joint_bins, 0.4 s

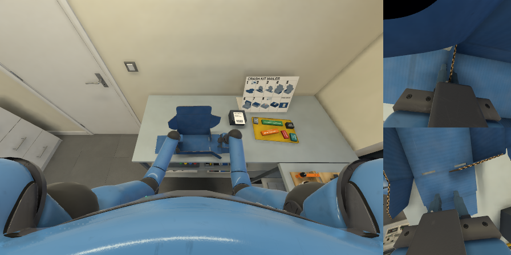R joints 5 3 85 13 -77 -96, 497 -207 41, 21 20 -96, 98 -4 21, 32. L joints -16 8 74 -7 -61 19, 542 109 19, 38 1 -92, 2 -100 0, 6. Torso joints 845. Base. Head 0 58. Camera 94 0 907, 53 0 -85, 0 -100 0

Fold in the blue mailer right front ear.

130 114 148 101 98 125 85 128 128 128 128 128 128 0 128 128 128 128 128 128
